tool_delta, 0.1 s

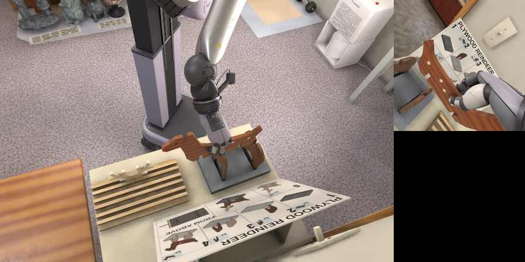R 74 573 305, -2 100 -1, 44 0 -90, 5, tips 14 28 105, 18 45 106, 3 45 105, -11 42 103. Base. Camera 794, 3 85 52, 100 -4 0

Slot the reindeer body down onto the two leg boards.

R559499506501500498496t500514496i499492497m500499500r501497498 B500500500
